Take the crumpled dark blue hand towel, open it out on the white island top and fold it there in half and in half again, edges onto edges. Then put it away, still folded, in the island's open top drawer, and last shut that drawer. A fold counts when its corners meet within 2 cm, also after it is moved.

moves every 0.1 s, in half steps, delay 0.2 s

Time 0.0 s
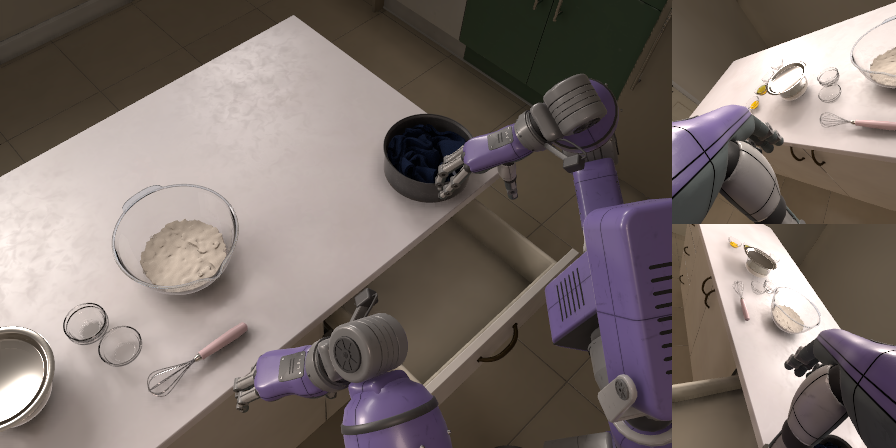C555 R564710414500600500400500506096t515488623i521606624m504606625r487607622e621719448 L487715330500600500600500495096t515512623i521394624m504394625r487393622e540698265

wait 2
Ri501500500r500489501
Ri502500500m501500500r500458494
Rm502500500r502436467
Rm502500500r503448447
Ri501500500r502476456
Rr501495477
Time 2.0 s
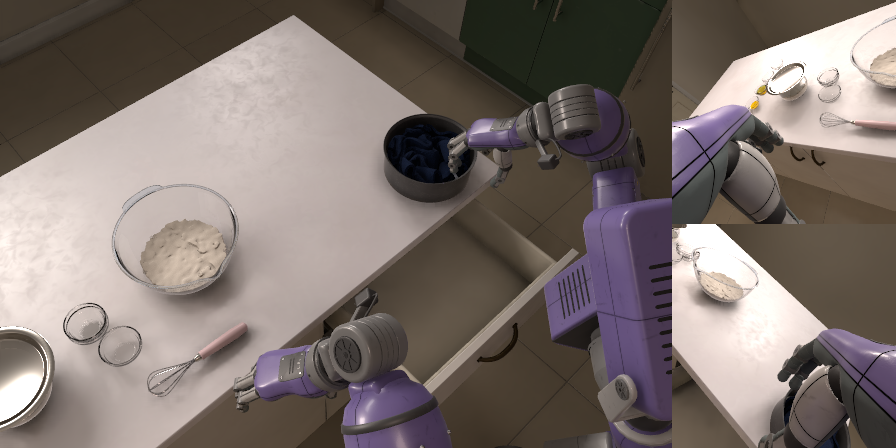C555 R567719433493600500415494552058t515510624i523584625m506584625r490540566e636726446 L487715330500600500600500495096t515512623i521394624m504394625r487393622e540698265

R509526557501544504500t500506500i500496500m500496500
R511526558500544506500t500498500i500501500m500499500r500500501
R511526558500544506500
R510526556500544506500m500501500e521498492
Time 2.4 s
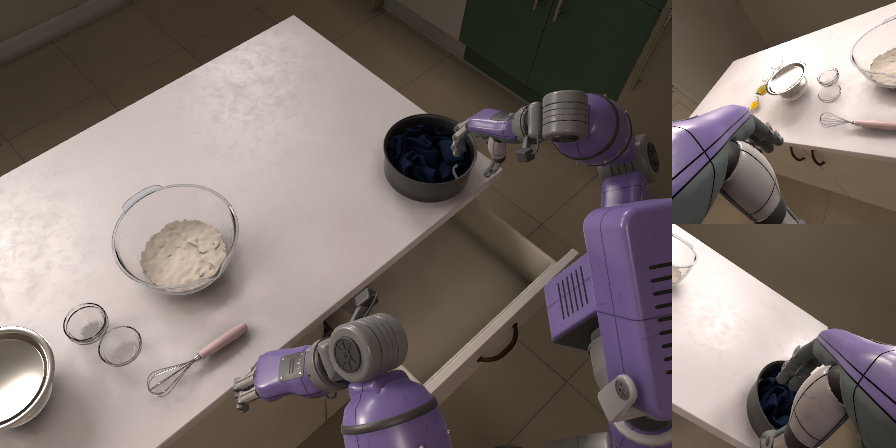C555 R568724445490600502435492576053t515513624i523581625m506582625r490540565e642728444 L487715330500600500600500495096t515512623i521394624m504394625r487393622e540698265

R510526556498544506500e514494494
R509526557499544504500e509492497
R509526557501544504500
R509526557501544504500
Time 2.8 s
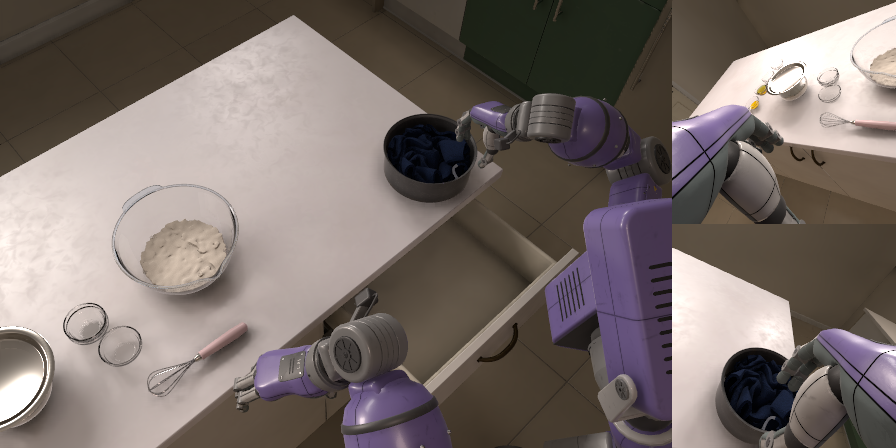C555 R570730457487599505463491592054t515512624i523581625m506582625r490540566e647728443 L487715330500600500600500495096t515512623i521394624m504394625r487393622e540698265

R510526556500544506500
R508528555500546506500
R507530550500542506500
R505534550499540504500
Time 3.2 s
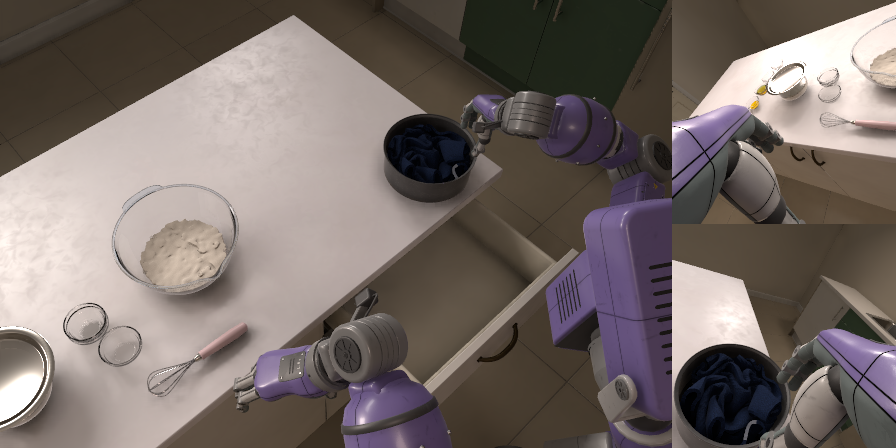C555 R572735469486599508494491599055t515512624i523581625m506582625r490540566e647727443 L487715330500600500600500495096t515512623i521394624m504394625r487393622e540698265

R503546549499530502500
R502564547
R502558534
R502530515
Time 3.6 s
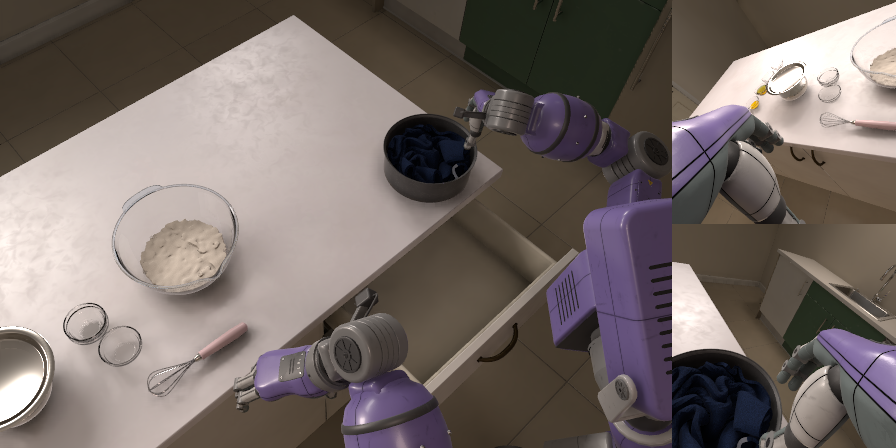C555 R574743480485598512522492597055t515512624i523581625m506582625r490540566e645726444 L487715330500600500600500495096t515512623i521394624m504394625r487393622e540698265

hold
hold
R500504500
R499520502499500502500
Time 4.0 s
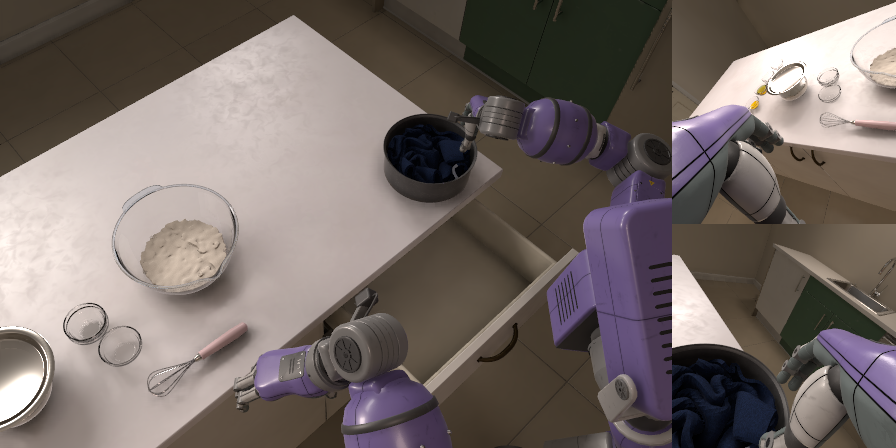C555 R574750484486598512523491597055t515512624i523581625m506582625r490540566e647727443 L487715330500600500600500495096t515512623i521394624m504394625r487393622e540698265

R497540503497500501500e504514499
R496550505497500501500e502516501
R496550507497500501500
R496550507497500501500
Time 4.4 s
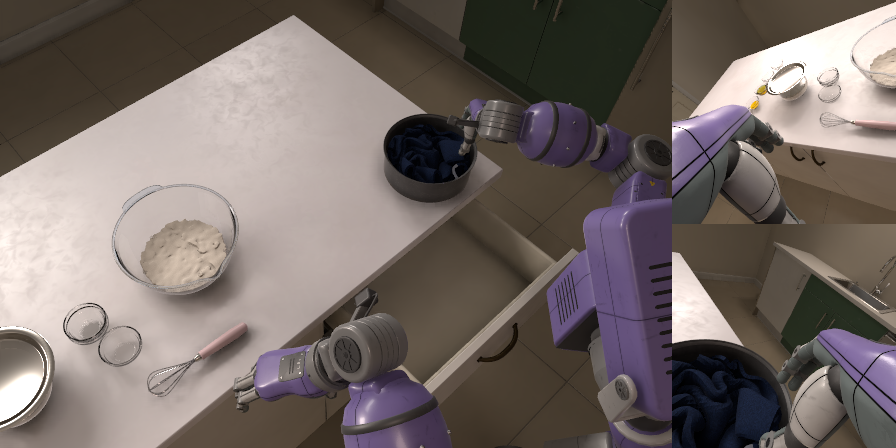C555 R574754484485598511523492597055t515512624i523581625m506582625r490540566e648728442 L487715330500600500600500495096t515512623i521394624m504394625r487393622e540698265

R496548505496500501500
R499530504
hold
hold
